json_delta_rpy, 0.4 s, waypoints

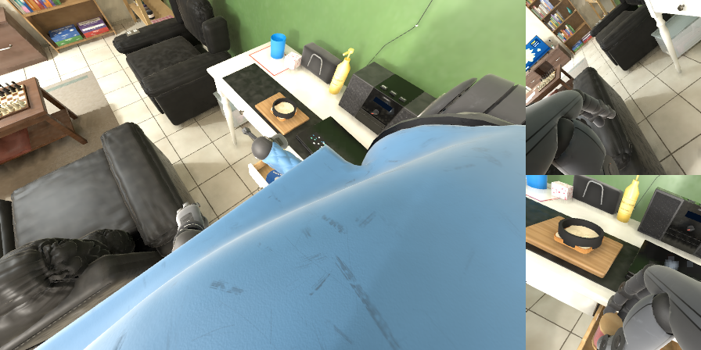R 401 -328 828, 31 0 -95, 2 -100 0, 21, tips 16 25 124, 25 64 125, 6 63 124, -14 43 56. L 292 51 862, 0 0 -100, -100 0 0, 96, tips 17 13 122, 29 -106 123, 6 -107 125, -18 -107 121. Camera 78 -38 1452, 35 -26 -90, -60 -80 0

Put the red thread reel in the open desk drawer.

{"right": {"position": {"x": -4.6, "y": 5.8, "z": -81.1}, "rotation": {"roll": 0.4, "pitch": -0.2, "yaw": -1.5}, "grip": 0.07, "thumb": {"thumb_x": 2.4, "thumb_y": 14.5, "thumb_z": -3.2}, "index": {"index_x": -1.0, "index_y": -10.1, "index_z": -3.0}, "middle": {"middle_x": 0.0, "middle_y": -2.9, "middle_z": -1.0}, "ring": {"ring_x": 0.2, "ring_y": -0.4, "ring_z": 0.3}}, "left": {"position": {"x": 0.2, "y": -0.1, "z": 0.0}, "rotation": {"roll": 0.0, "pitch": -0.1, "yaw": 0.0}}}
